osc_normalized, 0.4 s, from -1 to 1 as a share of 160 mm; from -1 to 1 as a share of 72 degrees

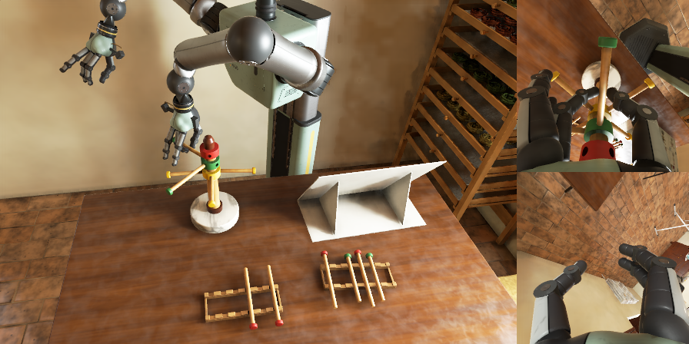R 537 -295 403, 50 0 -87, 82 31 47, 48, tips 0 -34 145, 23 32 146, 0 31 147, -23 102 129. L 398 44 262, 0 0 -100, -98 -19 0, 9, tips 0 14 145, 23 -79 145, 0 -12 146, -23 -81 144. Base. Camera 833 913 1036, -47 -56 -68, -78 63 2

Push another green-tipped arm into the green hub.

[0.000, 0.000, 0.000, 0.000, 0.000, 0.000, 0.24, 0.000, 0.000, 0.000, 0.000, 0.000, 0.000, 0.000, 0.000, 0.000, 0.000, 0.000, 0.000, 0.000, 0.000, 0.000, 0.000, 0.000, 0.000, 0.73, 0.000, 0.029, 0.002, 0.000, 0.000, 0.000, 0.000, -0.029, 0.002, 0.000, 0.000, 0.000, 0.000, 0.000, 0.000]
